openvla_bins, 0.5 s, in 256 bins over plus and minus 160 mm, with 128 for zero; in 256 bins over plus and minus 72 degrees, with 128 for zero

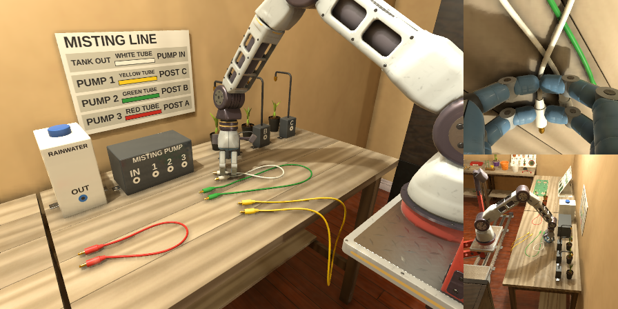R -12 66 905, -1 97 23, 1 23 -97, 0, tips 18 -8 132, 18 6 132, -18 11 130, -18 -13 130. Base. Camera 443, -2 -91 -42

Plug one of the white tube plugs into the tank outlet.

126 116 122 128 128 128 0 128 130 126 128 125 125 128 124 125 128 130 126 128 128 128
